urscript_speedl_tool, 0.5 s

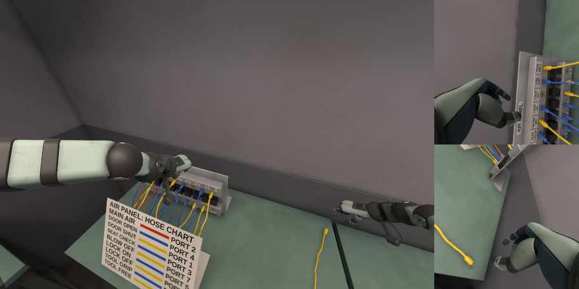R 518 602 317, 8 99 11, -72 -2 69, 16, tips 13 19 104, 12 60 105, 6 36 62, -8 34 55. L -135 390 372, -29 88 38, -71 7 -70, 17, tips 12 -19 105, 13 -60 105, 5 -36 62, -8 -34 55. Base. Camera 1592, 0 58 82, 100 0 0

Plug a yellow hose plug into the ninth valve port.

speedl(in_tool([0.002, 0.002, -0.002, 0.00, 0.00, 0.00]), a=5) # right
rq_move(202) # right
set_thumb([0.000, 0.000, 0.000]) # right
set_index([0.000, 0.000, 0.000]) # right
set_middle([0.000, 0.000, 0.000]) # right
set_ring([0.000, 0.000, 0.000]) # right
speedl(in_tool([-0.002, 0.003, 0.001, 0.00, 0.00, 0.00]), a=5) # left
rq_move(200) # left
set_thumb([0.000, 0.000, 0.000]) # left
set_index([0.000, 0.000, 0.000]) # left
set_middle([0.000, 0.000, 0.000]) # left
set_ring([0.000, 0.000, 0.000]) # left
set_base([0.008, -0.049, 0.054])
